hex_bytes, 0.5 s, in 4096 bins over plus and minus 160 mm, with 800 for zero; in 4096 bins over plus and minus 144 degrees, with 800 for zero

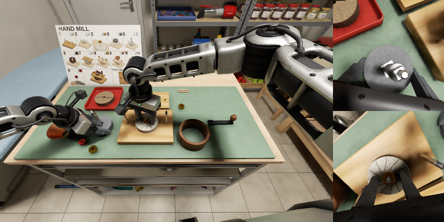R -78 401 305, 0 100 0, -93 0 37, 46. L -270 442 303, 31 88 37, 77 0 -64, 88. Base. Head -8 49. Camera 473, 0 76 65, 100 0 0

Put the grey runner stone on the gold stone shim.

8087C169A80180080794F8DF81669680080080049D800800800800800
